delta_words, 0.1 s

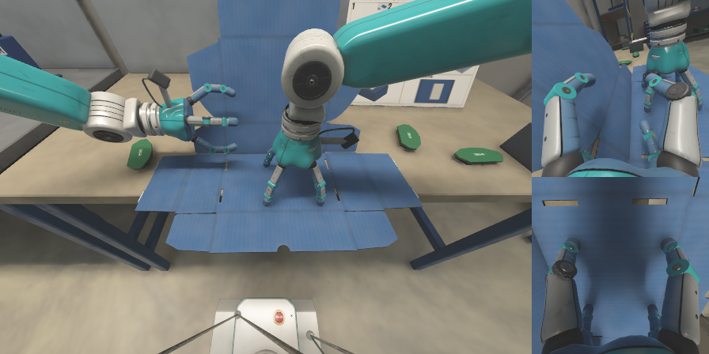R 54 294 236, 0 100 0, -70 0 -71, 126, tips 0 -73 123, 73 0 122, 0 73 123, -73 0 123. L -72 207 323, 98 13 17, 21 -50 -84, 89, tips 0 52 124, 52 0 123, 0 -51 123, -52 0 124. Base. Head 0 50. Camera 1106, 0 77 64, 100 0 0

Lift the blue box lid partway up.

R right 2 down 7 near 1 tipnear 1t500502501i498500501m500499500r502500501 L right 1 down 2 near 11 tipaway 5 tipleft 1 close 15t500500500i500500500m500508500r500500500
